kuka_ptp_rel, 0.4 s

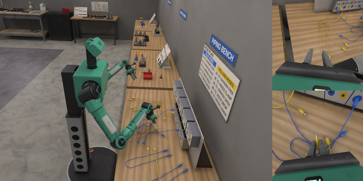R joints 30 16 -48 105 24 -88 24, 566 -17 77, 37 21 -90, 50 -87 0, 13. L joints -18 35 52 121 73 -97 -34, 383 552 218, 56 -27 -79, -44 -90 0, 33. Torso joints 733. Base. Camera 387 -1402 1184, 1 87 -50, 100 1 3

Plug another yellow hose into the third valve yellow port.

R: PTP_REL {A1 4.02, A2 -5.65, A3 4.34, A4 -8.00, A5 -7.95, A6 -5.46, A7 13.57}
R: GRIP(0.0)
L: PTP_REL {A1 -0.02, A2 -0.01, A3 0.03, A4 0.07, A5 0.01, A6 -0.02, A7 0.03}
